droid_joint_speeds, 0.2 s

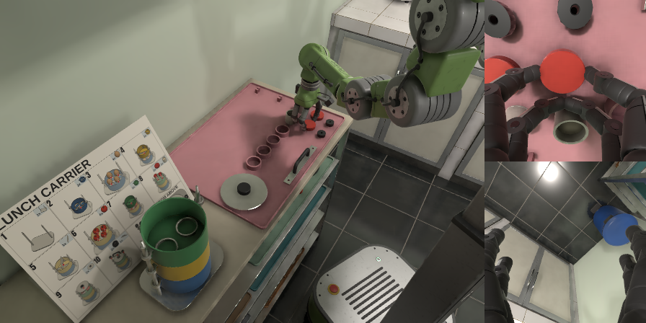R joints 32 -24 76 59 123 144 26, 410 -399 201, 0 0 -100, 42 91 0, 126, tips 18 -74 147, 18 74 147, -18 74 147, -18 -74 147. L joints -16 2 41 42 148 102 91, 513 77 25, 0 0 -100, -29 96 0, 42, tips 18 26 146, 18 -32 146, -18 -5 141, -18 6 140. Torso joints 840. Base. Camera -221 790 859, 59 -37 -72, -53 -85 0

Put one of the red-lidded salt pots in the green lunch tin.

[0.00, -0.01, 0.00, 0.01, 0.00, 0.00, 0.00, 0.00, 0.000, 0.000, 0.000, 0.000, 0.000, 0.000, 0.000, 0.000, 0.000, 0.000, 0.000, 0.000, -0.01, -0.17, 0.28, 0.14, -0.16, 0.34, -0.15, 0.79, 0.000, 0.000, 0.000, 0.000, 0.000, 0.000, 0.000, 0.000, 0.000, 0.000, 0.000, 0.000, 0.000, 0.000, 0.000, 0.00]
